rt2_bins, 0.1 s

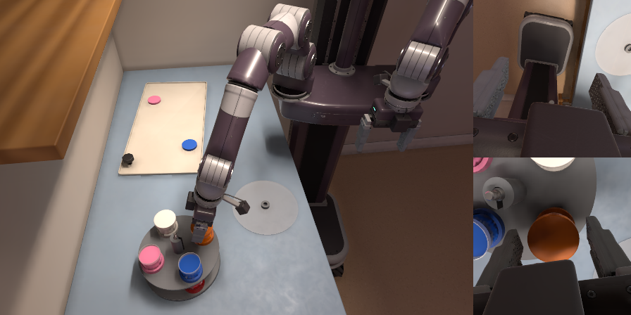R 465 -459 140, -2 -24 -97, -100 5 0, 74. L 350 -7 323, 0 0 -100, 0 -100 0, 94. Base. Camera 914 -360 853, -70 0 -72, 0 100 0

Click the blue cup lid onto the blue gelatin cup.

0 118 126 135 132 128 133 54 128 128 128 128 128 128 0 128 128 128
